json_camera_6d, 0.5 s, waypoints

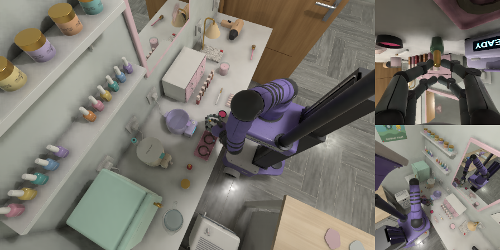R 131 -36 1029, -37 -56 74, -91 39 -16, 10, tips 18 -13 146, 18 13 146, -18 7 144, -18 -8 144. Camera 1004, -1 -41 -91
{"arm": {"position": [0.131, -0.036, 1.029], "rotation": [0.196, 0.732, 0.653, -0.907, 0.388, -0.163], "gripper": 0.010, "thumb": [0.018, -0.013, 0.146], "index": [0.018, 0.013, 0.146], "middle": [-0.018, 0.007, 0.144], "ring": [-0.018, -0.008, 0.144]}}

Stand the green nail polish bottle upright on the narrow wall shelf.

{"arm": {"position": [0.120, -0.059, 1.038], "rotation": [0.309, 0.874, 0.374, -0.907, 0.390, -0.161], "gripper": 0.000, "thumb": [0.018, -0.008, 0.144], "index": [0.018, 0.006, 0.144], "middle": [-0.018, 0.007, 0.144], "ring": [-0.018, -0.007, 0.144]}}
